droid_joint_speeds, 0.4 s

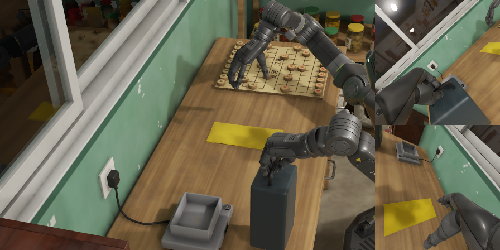R joints 48 104 21 113 104 -89 28, 453 -402 183, 0 0 -100, 100 0 0, 96, tips 15 -12 123, 21 106 124, 4 106 125, -13 107 122, -28 104 102. L joints 130 23 -51 60 95 -82 -16, 702 80 259, 17 -25 -95, -50 81 -30, 0, tips 17 -43 124, 23 -52 125, 5 -46 123, -13 -47 121, -28 -55 109. Torso joints 33. Camera 1343 969 1153, -35 -74 -57, -88 47 -7

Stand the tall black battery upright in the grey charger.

[-0.01, 0.00, 0.00, 0.00, 0.00, 0.00, 0.00, 0.00, 0.000, 0.000, 0.000, 0.000, 0.000, 0.000, 0.000, 0.000, 0.000, 0.000, 0.000, 0.000, 0.000, 0.000, 0.000, 0.03, -0.29, 0.11, -0.37, -0.14, 0.49, -0.09, 1.00, 0.000, 0.000, 0.000, 0.000, 0.000, 0.000, 0.000, 0.000, 0.000, 0.000, 0.000, 0.000, 0.002, 0.004, -0.002, 0.000]
